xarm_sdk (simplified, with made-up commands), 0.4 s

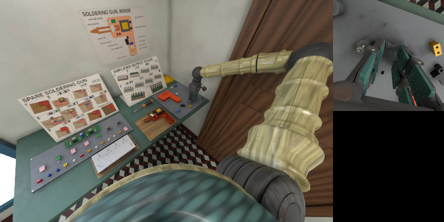R 667 -556 840, 0 0 -100, -27 96 0, 24. Base. Head -27 47. Camera 121 -37 1455, 61 -30 -73, -45 -89 0
arm.set_servo_cartesian([666.6, -556.1, 839.6, -179.9, 0.1, -164.2])
arm.set_gripper_position(180)
base.move(0.0, 0.0, 0.0)
head.move(-26.5, 46.9)

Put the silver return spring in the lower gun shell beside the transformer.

arm.set_servo_cartesian([666.5, -556.3, 829.2, -179.9, 0.1, -164.3])
head.move(-26.4, 46.9)
